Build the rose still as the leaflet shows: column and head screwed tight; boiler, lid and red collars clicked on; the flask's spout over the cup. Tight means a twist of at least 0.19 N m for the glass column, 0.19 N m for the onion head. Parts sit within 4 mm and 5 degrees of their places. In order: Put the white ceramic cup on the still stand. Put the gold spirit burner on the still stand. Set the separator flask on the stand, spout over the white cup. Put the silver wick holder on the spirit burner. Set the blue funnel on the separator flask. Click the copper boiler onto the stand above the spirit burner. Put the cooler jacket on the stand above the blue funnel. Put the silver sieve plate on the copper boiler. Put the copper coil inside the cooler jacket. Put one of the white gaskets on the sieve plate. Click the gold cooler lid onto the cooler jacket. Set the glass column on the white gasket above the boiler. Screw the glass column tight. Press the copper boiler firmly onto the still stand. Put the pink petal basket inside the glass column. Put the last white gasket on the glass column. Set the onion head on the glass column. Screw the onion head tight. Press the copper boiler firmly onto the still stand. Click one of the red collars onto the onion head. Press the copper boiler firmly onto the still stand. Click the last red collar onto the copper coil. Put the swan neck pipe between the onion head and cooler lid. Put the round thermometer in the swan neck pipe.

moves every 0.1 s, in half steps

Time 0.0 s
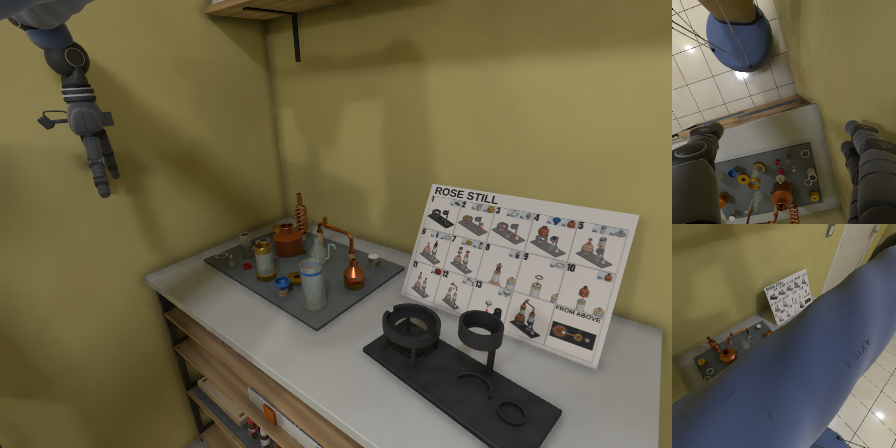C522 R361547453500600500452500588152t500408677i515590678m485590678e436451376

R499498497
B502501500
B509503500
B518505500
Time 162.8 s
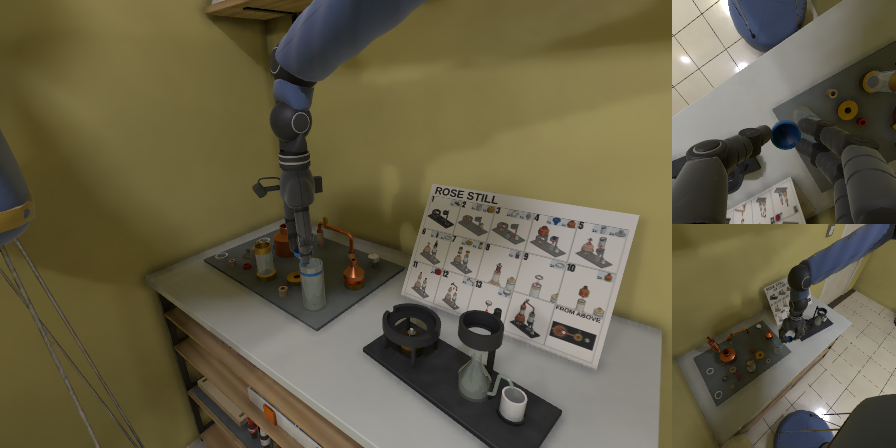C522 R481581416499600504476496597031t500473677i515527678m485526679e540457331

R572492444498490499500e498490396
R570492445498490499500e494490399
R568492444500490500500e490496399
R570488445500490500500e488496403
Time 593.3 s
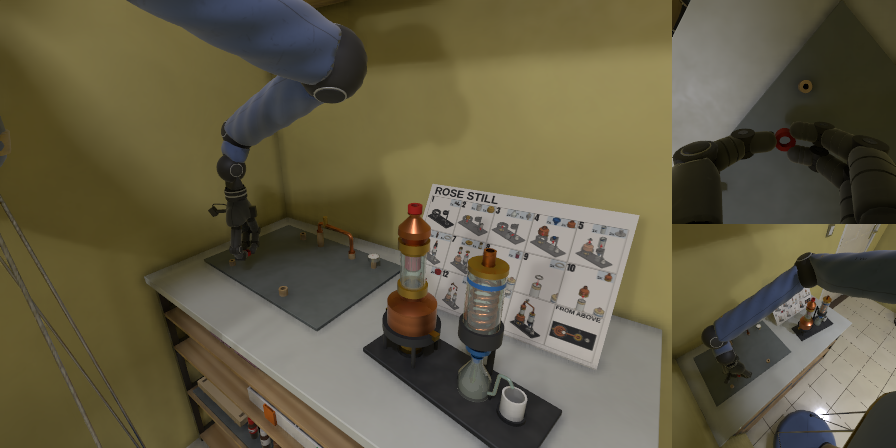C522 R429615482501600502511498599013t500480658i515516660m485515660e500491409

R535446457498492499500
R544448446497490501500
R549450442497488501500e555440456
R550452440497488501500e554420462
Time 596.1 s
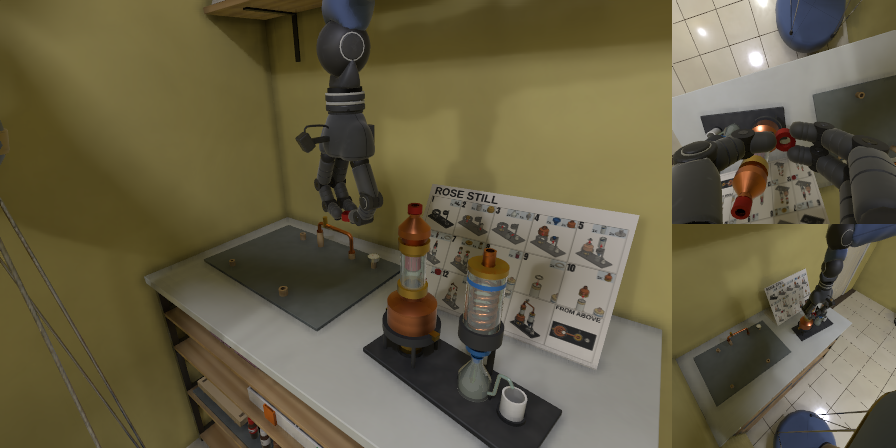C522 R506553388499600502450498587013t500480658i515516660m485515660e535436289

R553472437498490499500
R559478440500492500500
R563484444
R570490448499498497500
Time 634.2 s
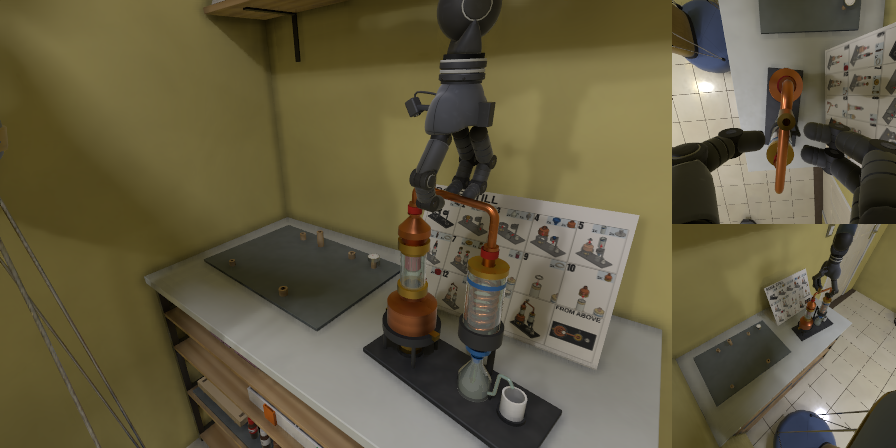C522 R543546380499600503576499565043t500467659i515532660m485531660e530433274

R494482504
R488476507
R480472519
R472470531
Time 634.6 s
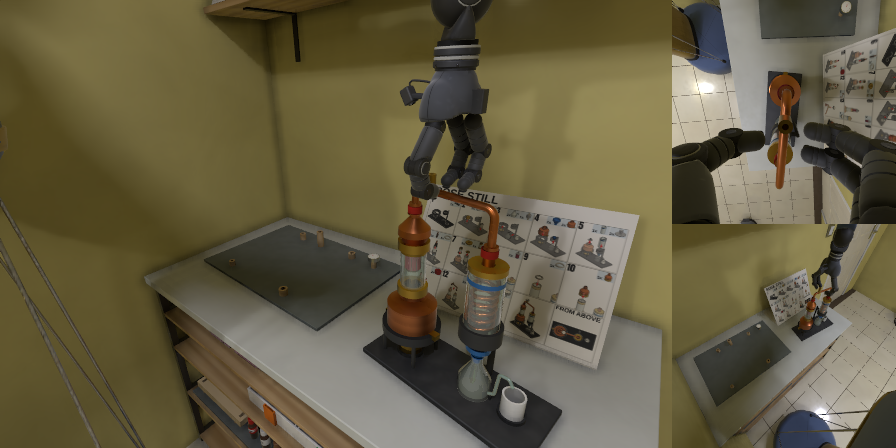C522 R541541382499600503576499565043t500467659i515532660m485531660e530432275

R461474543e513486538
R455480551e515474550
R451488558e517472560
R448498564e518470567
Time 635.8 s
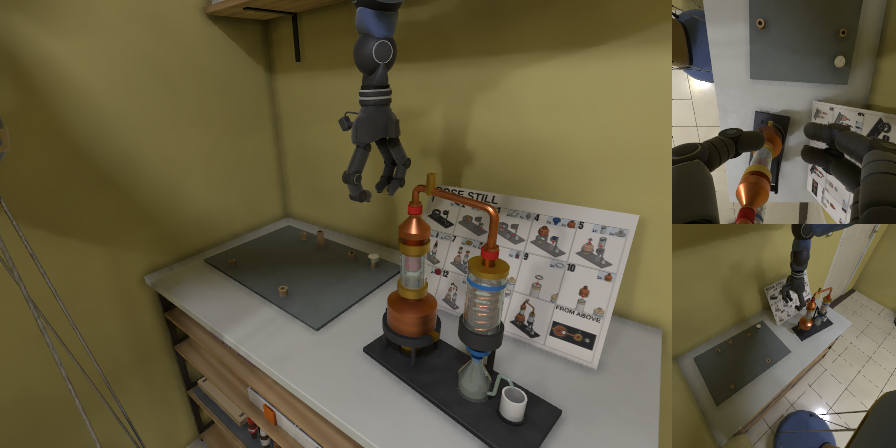C522 R518556422501600501569499572043t500467659i515532660m485532660e540429322

R483556565502494496500
R488558561501494498500
R490560560
R495556560e494550557
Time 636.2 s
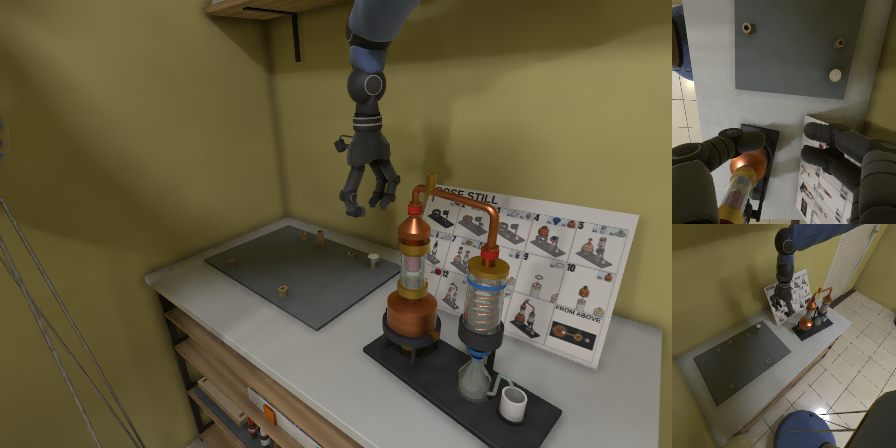C522 R516570436501600501567499574043t500467659i515532660m485532660e540436339

R500558558e492548556
R503558557
R502560559
R504556560
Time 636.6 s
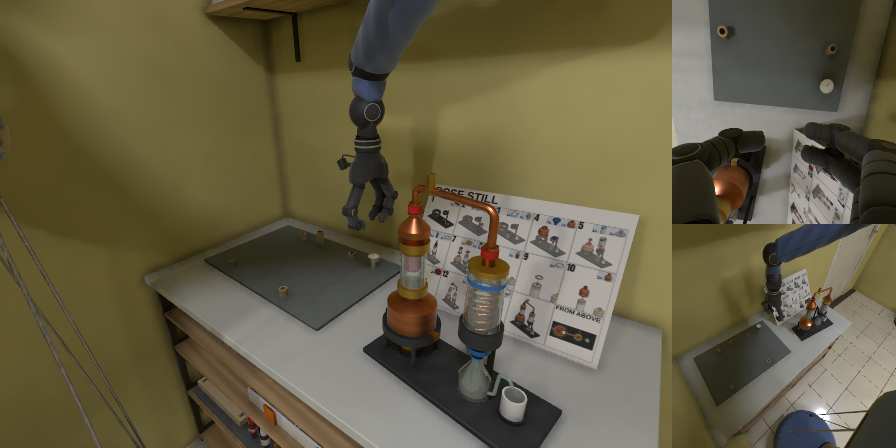C522 R518583449501600500567499574043t500467659i515532660m485532660e537445353

R504558560
R505558563e479538565
R506558561e476538566
R507556562e475542564
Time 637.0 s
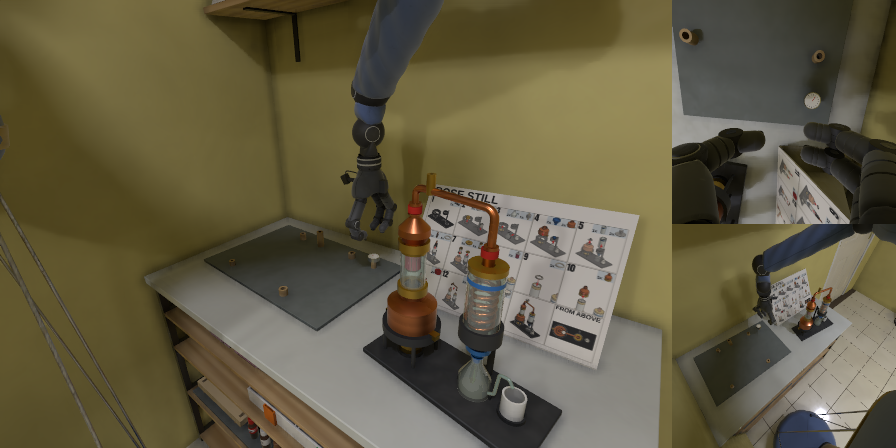C522 R519596462501600500567499574043t500467659i515532660m485532660e533453368

R506560555e473546560
R507558553
R506556546
R504554538
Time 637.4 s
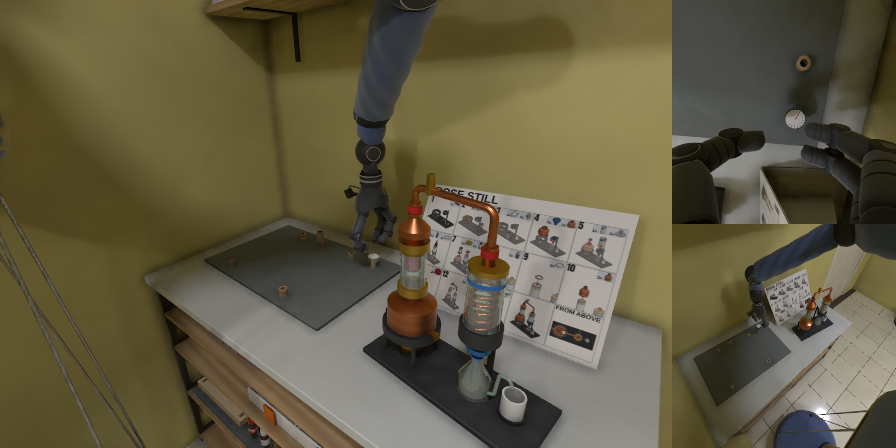C522 R521609473501600501567499574043t500467659i515532660m485532660e527463380

R502544528
R501534521
R502524510
R499516506e490512515
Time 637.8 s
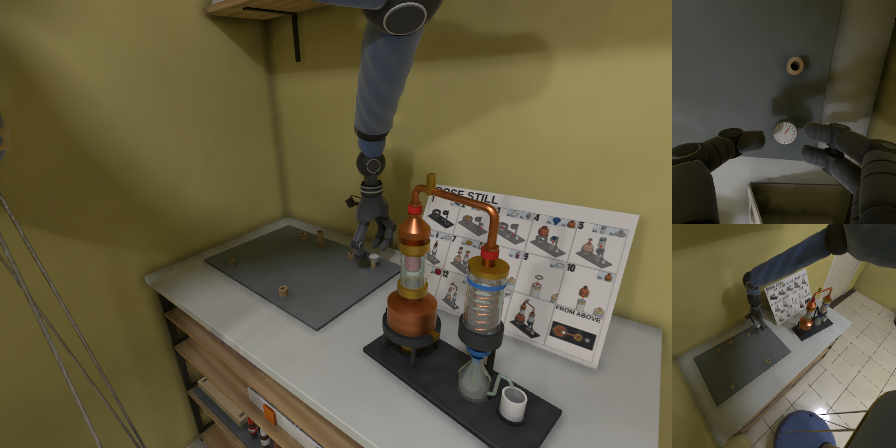C522 R522617477501600501567498574043t500467659i515532660m485532660e523469386

hold
hold
hold
hold
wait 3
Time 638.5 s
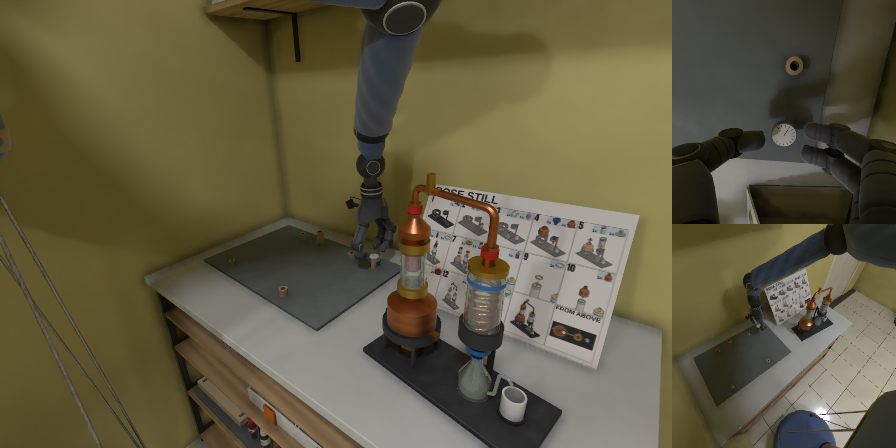C522 R522618477502600501567498574043t500467659i515532660m485532660e522469386

R497508496
R497518496501498498500
R497522496
R496518498
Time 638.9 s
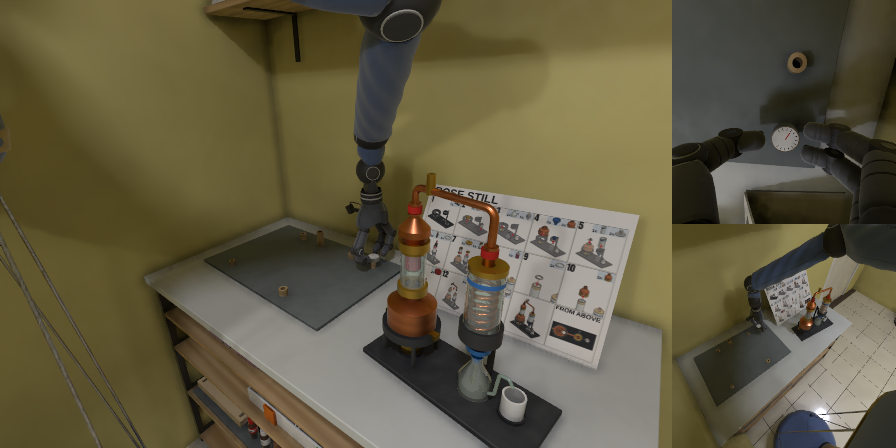C522 R522622477502600502566497575043t500467659i515532660m485532660e522471387

R496514498
R497510501
R497506501
R496504500
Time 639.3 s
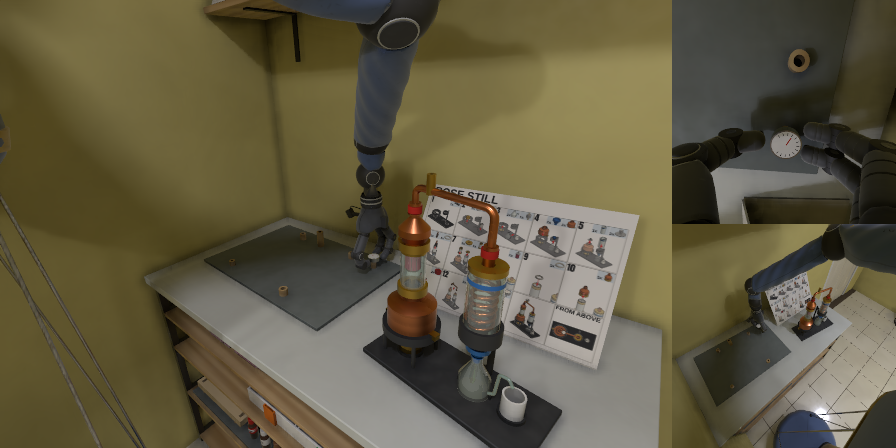C522 R522624477502600502566497575043t500467659i515532660m485532660e521473387

hold
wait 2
Rt500503500i500499500m500499500
R498496499t500505499i500497499m500498499
Rt500507500i500495500m500495500
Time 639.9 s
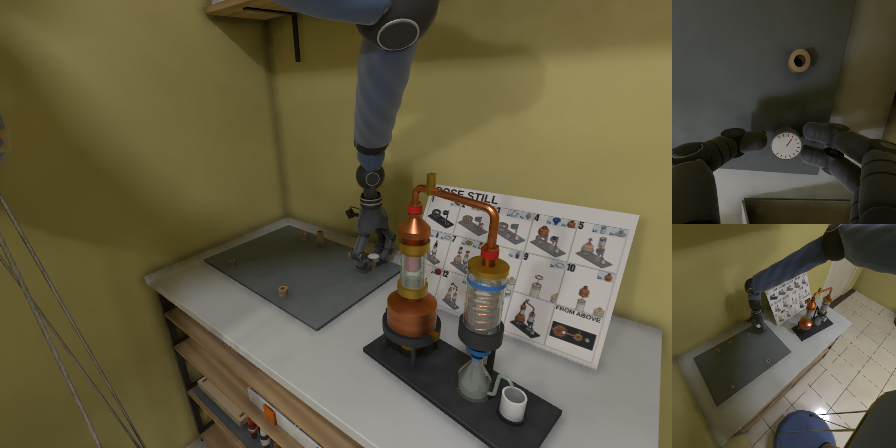C522 R522625477502600502566497575038t500470658i515530660m485530660e521474387

R497496501t500504500i500495500
Rt500503500i500495500m500496500
Ri500495500m500495500
Rt500502500i500495500m500495500
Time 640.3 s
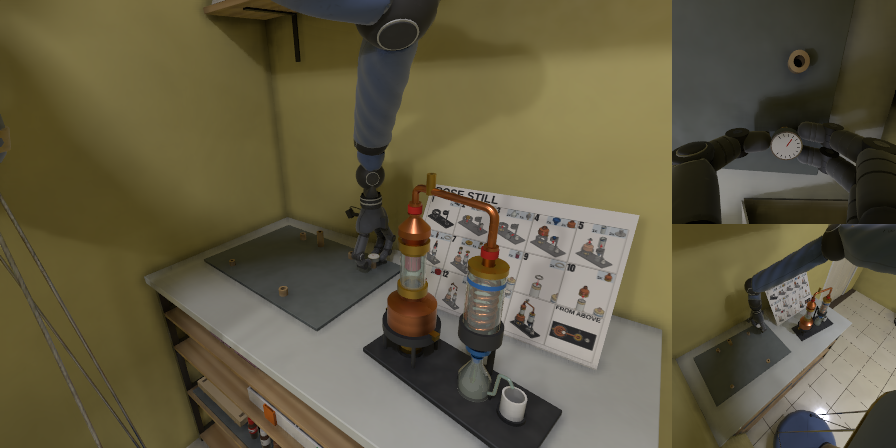C522 R522624477502600502566497575029t500474658i515525660m485525660e521474387

Rt500502500i500495500
Rt500499500i500499500m500501500
Rt500501499i500499499m500500499
Rt500503498i500498498m500498499
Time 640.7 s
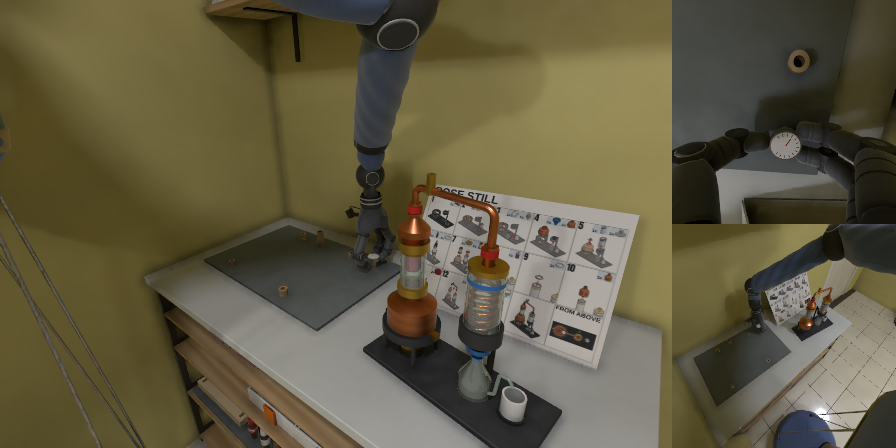C522 R522624477502600502566497575028t500473658i515523660m485524660e521474387

Ri500497498m500497499
R498496499t500504499i500496499m500496499
hold
hold
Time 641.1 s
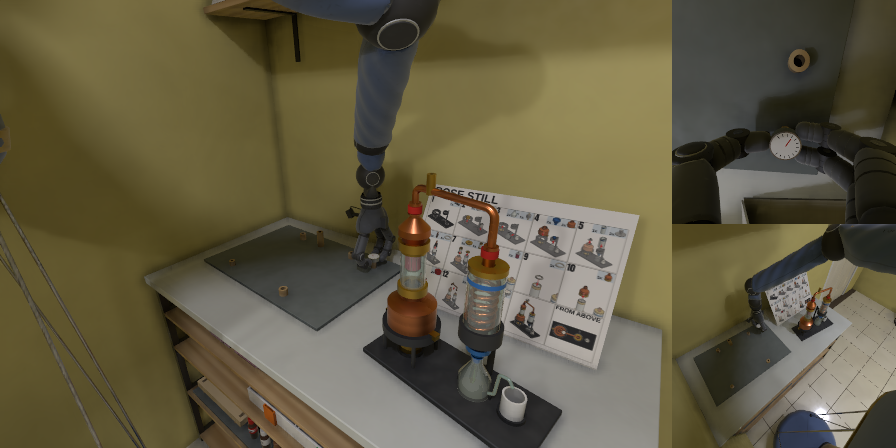C522 R522624477502600502566497575026t500474658i515523660m485523660e521474387

Rt500504499
hold
Ri500496498m500496499
R498494499t500505498
R498490499i500495498
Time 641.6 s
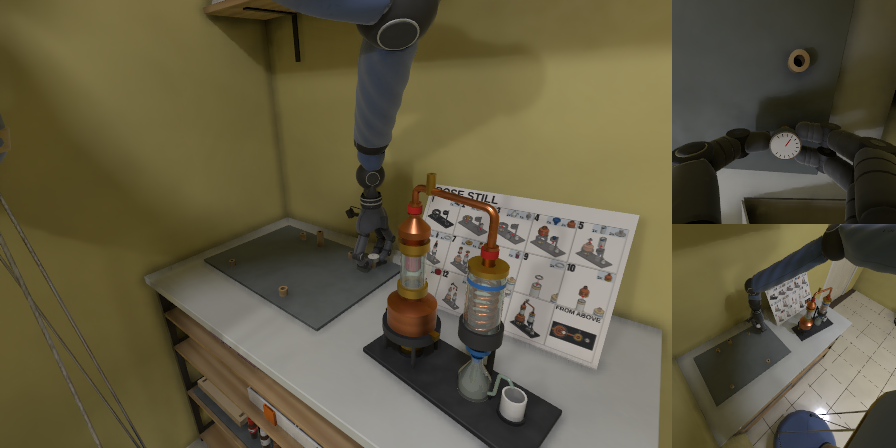C522 R522624477502600502566497575026t500474658i515522660m485523660e521473387

R498488499
R496488498
R496488498
R497488501
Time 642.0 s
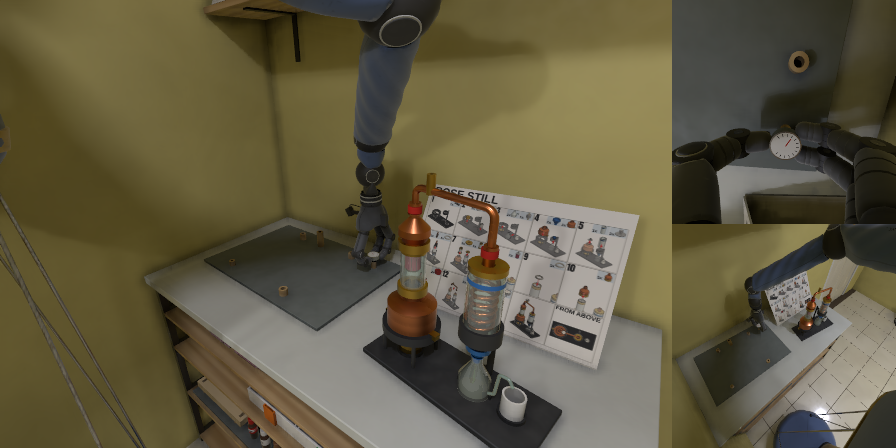C522 R522623477502600502566497575025t500475658i515522660m485523660e521472386

R497486501
R498486499
R498486499
R498486499
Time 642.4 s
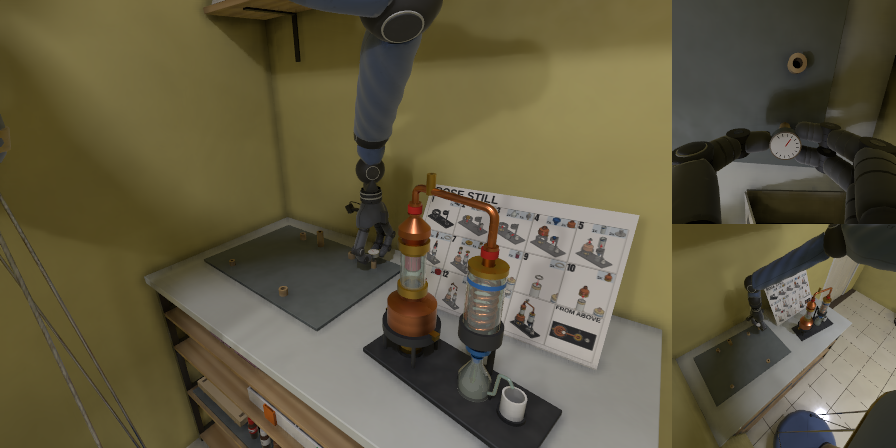C522 R522620477502600502566497575025t500475658i515522660m485523660e522471386

R497486501e498492508
R496486498
R496484500
R498484499
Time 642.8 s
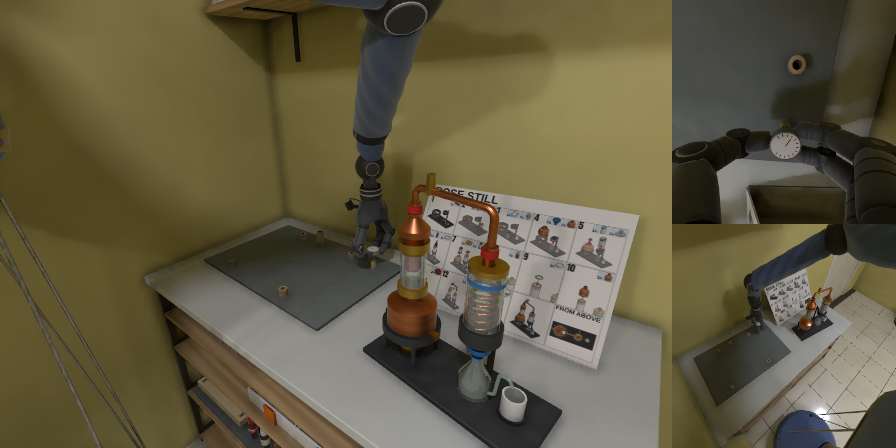C522 R522618477502600502566497575025t500475658i515522660m485523660e523469386

R497486501
R497486501
R497484501
R496486498
